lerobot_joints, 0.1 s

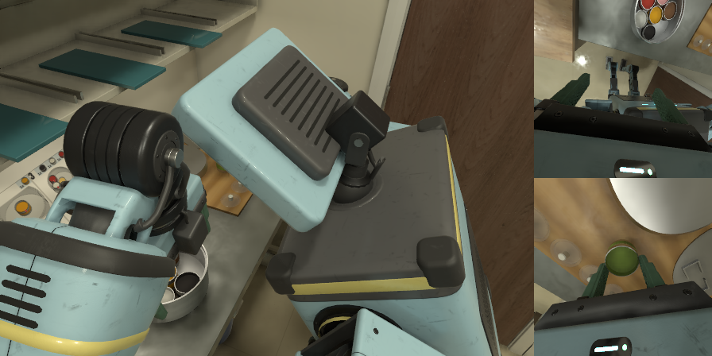R joints 120 64 -86 98 91 -95 -28, 515 -392 917, 0 0 -100, 88 -48 0, 55. L joints 143 50 -53 116 -43 115 -93, 309 218 1206, 0 -21 -98, -2 -98 21, 110. Torso joints 367. Base. Camera 129 464 1582, 22 -75 -63, -95 -31 4
{"right_j1.pos": 120.2, "right_j2.pos": 63.9, "right_j3.pos": -85.7, "right_j4.pos": 97.9, "right_j5.pos": 90.6, "right_j6.pos": -94.6, "right_j7.pos": -27.6, "right_grip.pos": 50, "left_j1.pos": 143.4, "left_j2.pos": 50.2, "left_j3.pos": -53.1, "left_j4.pos": 115.9, "left_j5.pos": -43.4, "left_j6.pos": 115.1, "left_j7.pos": -93.4, "left_grip.pos": 100, "t1.pos": 366.9, "forward.pos": 0.0, "left.pos": 0.0, "turn_left.pos": 0.0}

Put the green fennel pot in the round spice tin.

{"right_j1.pos": 121.5, "right_j2.pos": 63.7, "right_j3.pos": -84.7, "right_j4.pos": 97.6, "right_j5.pos": 91.4, "right_j6.pos": -96.6, "right_j7.pos": -27.6, "right_grip.pos": 40, "left_j1.pos": 143.4, "left_j2.pos": 50.2, "left_j3.pos": -53.0, "left_j4.pos": 115.9, "left_j5.pos": -43.3, "left_j6.pos": 115.1, "left_j7.pos": -93.4, "left_grip.pos": 100, "t1.pos": 366.9, "forward.pos": -0.1, "left.pos": -0.1, "turn_left.pos": 0.0}
